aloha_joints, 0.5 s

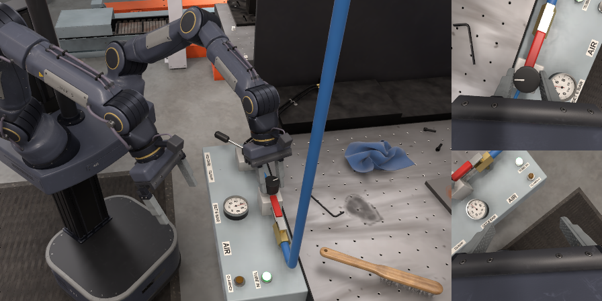R joints -25 31 -21 82 -9 46 -2, 610 -165 1083, 43 8 -90, 19 -98 0, 110. L joints -5 59 16 51 -31 56 -7, 707 76 986, 33 -18 -93, -49 -87 0, 40. Torso joints 529. Camera 1048 -584 1746, -45 61 -66, 80 60 0
[-0.088, 1.030, 0.276, 0.893, -0.540, 0.982, -0.131, 0.36, -0.437, 0.541, -0.372, 1.423, -0.160, 0.797, -0.027, 1.00, 0.529]

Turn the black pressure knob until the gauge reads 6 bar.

[-0.017, 1.078, 0.398, 0.799, -0.505, 1.090, -0.528, 0.00, -0.438, 0.539, -0.372, 1.425, -0.160, 0.796, -0.026, 1.00, 0.529]
